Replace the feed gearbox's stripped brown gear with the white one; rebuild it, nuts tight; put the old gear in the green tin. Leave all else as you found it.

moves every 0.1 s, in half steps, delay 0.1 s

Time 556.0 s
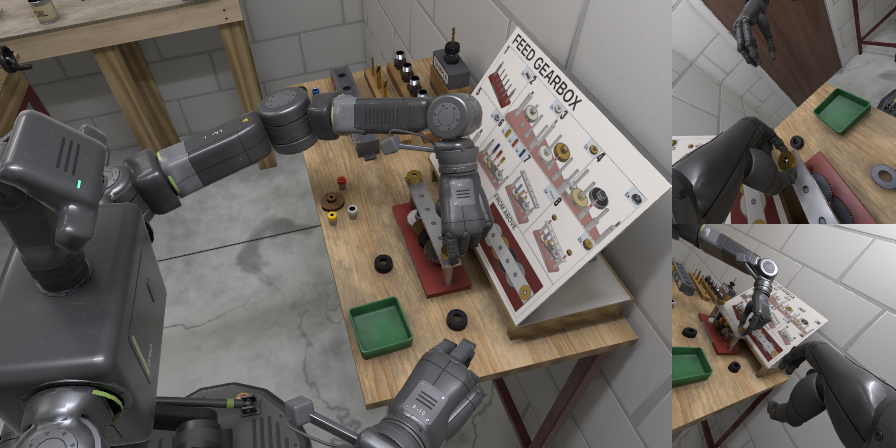C548 R525654319529586541554450568051t515514624i523579626m506579625r490540566l479539559e454650224 L535667381499600501494499600013t515473624i515434625m507455562r490457556l478458550e470636437

L496498502500490498500t500502500i500499500e495494512
L498498502500484500500t500502500i500498500e493492517
L498498502500466500500t500505500i500496500m500500501r500501501l500500501e486492529
L498498502500446500500t500505500i500495500m500501505r500502504l500502503e477490544
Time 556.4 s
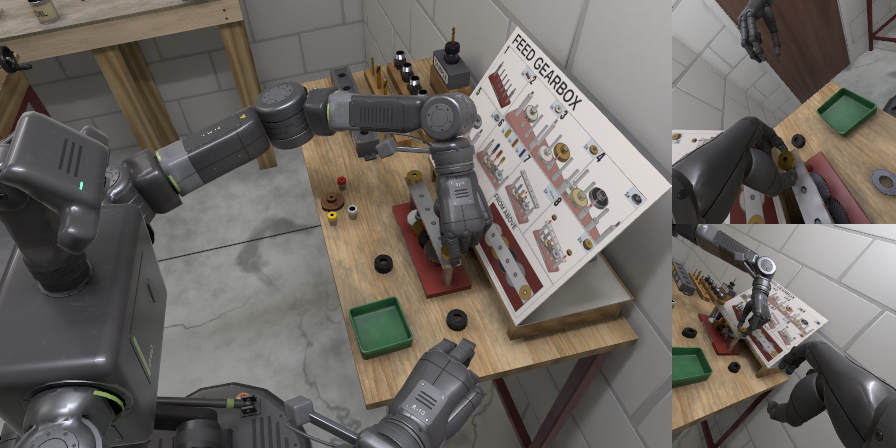C548 R525654319529586541554450568051t515514624i523579626m506579625r490540566l479539559e454650224 L535668381499600501484498599017t515475624i515431626m507455562r490457556l478458550e469635440

L496492500500426498500i500497500m500502507r500501503l501503504e468474549
L496500500500414500500m500502508r500501506l500501504e467460541
L496494498498410498500m500500506r500501505l500500503e468438525
L496502500498410500500m500499504r500500504l500500502e477438508
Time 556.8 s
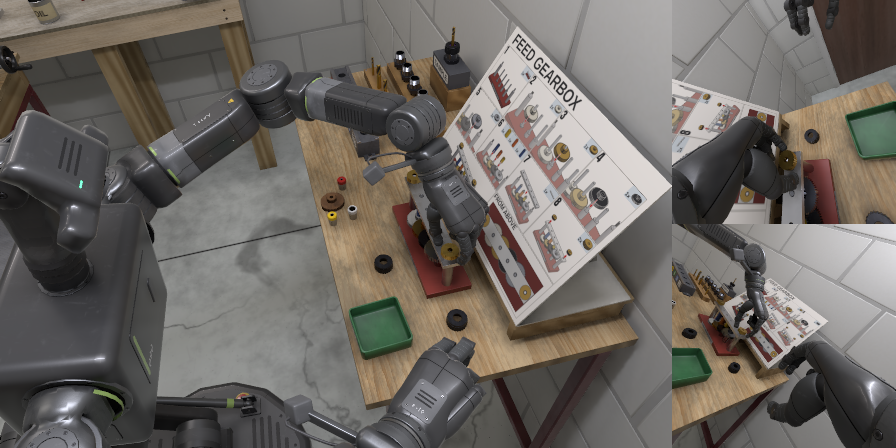C548 R525654319529586541554450568051t515514624i523579626m506579625r490540566l479539559e454650224 L536667381498600501434498575022t515479624i515427626m507457571r490459562l478460555e462629449

L498494500498412498500r500500502l501500502e485434485
L498500500500410500500r500500502
L500494498500406500500l500500502
L500496498500402500500r500501501
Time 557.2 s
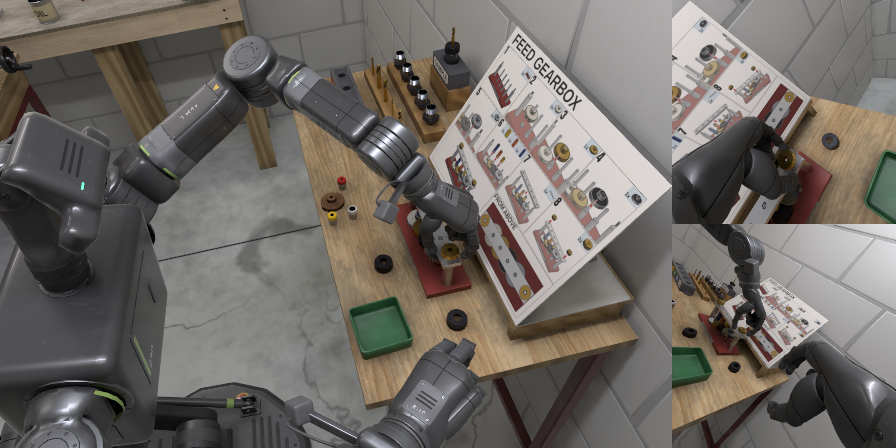C548 R525654319529586541554450568051t515514624i523579626m506579625r490540566l479539559e454650224 L537667381499600500402499519023t515480624i515427626m507456574r490459565l479460557e459616447

L500498498500400500500e518460418
L500496500500398500500l501500501e523468406
L498496500500398500500e524484404
L496498500500402500500e526500404
